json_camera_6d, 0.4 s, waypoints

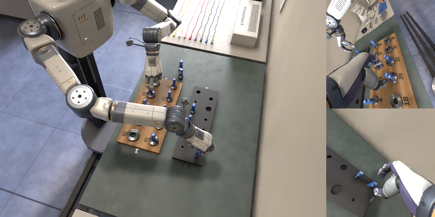R 146 154 993, 0 58 82, 98 16 -11, 40, tips 15 19 124, 24 74 126, 6 75 125, -10 41 66, -21 39 59. L -61 -123 1179, 0 60 80, -2 -80 60, 36, tips 15 -21 124, 23 -73 125, 6 -72 125, -10 -40 66, -21 -40 59. Camera 1009, 0 -58 -82
{"right": {"position": [0.146, 0.154, 0.993], "rotation": [0.198, -0.801, 0.565, 0.980, 0.163, -0.112], "gripper": 0.040, "thumb": [0.015, 0.019, 0.124], "index": [0.024, 0.074, 0.126], "middle": [0.006, 0.075, 0.125], "ring": [-0.010, 0.041, 0.066], "little": [-0.021, 0.039, 0.059]}, "left": {"position": [-0.061, -0.123, 1.179], "rotation": [-1.000, 0.015, -0.013, -0.020, -0.802, 0.597], "gripper": 0.036, "thumb": [0.015, -0.021, 0.124], "index": [0.023, -0.073, 0.125], "middle": [0.006, -0.072, 0.125], "ring": [-0.010, -0.040, 0.066], "little": [-0.021, -0.040, 0.059]}}

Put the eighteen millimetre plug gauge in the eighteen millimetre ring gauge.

{"right": {"position": [0.145, 0.171, 1.018], "rotation": [0.198, -0.801, 0.565, 0.980, 0.163, -0.112], "gripper": 0.033, "thumb": [0.015, 0.023, 0.124], "index": [0.024, 0.070, 0.126], "middle": [0.006, 0.072, 0.125], "ring": [-0.010, 0.041, 0.066], "little": [-0.021, 0.039, 0.059]}, "left": {"position": [-0.062, -0.123, 1.179], "rotation": [-1.000, 0.015, -0.013, -0.020, -0.802, 0.596], "gripper": 0.037, "thumb": [0.015, -0.021, 0.124], "index": [0.023, -0.073, 0.125], "middle": [0.006, -0.073, 0.125], "ring": [-0.010, -0.040, 0.066], "little": [-0.021, -0.040, 0.059]}}
